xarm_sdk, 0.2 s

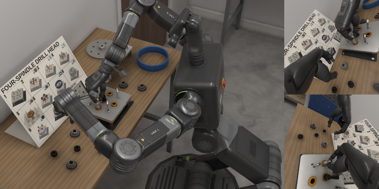R 453 114 117, 0 1 -100, 72 70 1, 1, tips 15 35 124, 16 56 126, 7 45 62, -10 43 56, -22 42 51. L 518 260 142, 0 0 -100, -57 82 0, 34, tips 15 -22 124, 24 -71 125, 6 -71 125, -10 -40 66, -21 -39 60. Camera -45 1357 1391, 17 -71 -68, -97 -23 0
right.set_servo_cartesian([453.4, 114.0, 116.8, 179.5, -0.2, 134.3])
right.set_gripper_position(7)
right.move_thumb(15.2, 34.7, 124.1)
right.move_index(16.0, 55.7, 125.9)
right.move_middle(6.5, 45.3, 62.3)
right.move_ring(-9.8, 42.8, 56.0)
right.move_little(-21.7, 41.6, 50.6)
left.set_servo_cartesian([518.3, 260.1, 142.1, 180.0, -0.3, -145.2])
left.set_gripper_position(302)
left.move_thumb(14.9, -22.2, 124.3)
left.move_index(23.7, -71.3, 125.2)
left.move_middle(6.5, -71.2, 125.5)
left.move_ring(-9.8, -40.4, 65.7)
left.move_little(-21.4, -39.2, 59.6)

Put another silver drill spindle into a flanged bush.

right.set_servo_cartesian([453.4, 113.9, 117.0, 179.5, -0.2, 134.3])
right.set_gripper_position(20)
right.move_thumb(15.2, 33.2, 124.1)
right.move_index(16.0, 57.3, 125.9)
right.move_middle(6.5, 45.4, 62.2)
right.move_ring(-9.9, 42.6, 55.9)
right.move_little(-21.3, 41.6, 50.5)
left.set_servo_cartesian([518.1, 260.1, 142.2, 179.9, -0.3, -145.2])
left.set_gripper_position(304)
left.move_thumb(14.7, -22.2, 124.4)
left.move_index(24.2, -71.5, 125.6)
left.move_middle(6.4, -71.6, 125.5)
left.move_ring(-9.9, -40.6, 65.4)
left.move_little(-21.3, -39.4, 59.4)
